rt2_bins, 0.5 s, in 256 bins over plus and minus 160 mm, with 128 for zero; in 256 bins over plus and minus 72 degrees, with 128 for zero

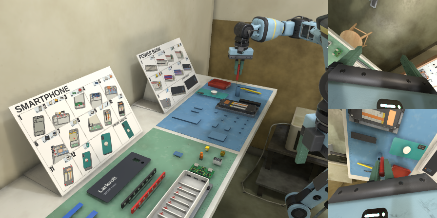R 379 -461 966, 0 0 -100, 100 10 0, 11. L 290 389 1041, 0 0 -100, -25 97 0, 110. Base. Camera 530 855 1418, 15 -87 -46, -98 -17 0

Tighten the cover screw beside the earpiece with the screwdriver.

0 140 145 125 128 128 160 239 128 128 128 128 128 128 0 128 128 128
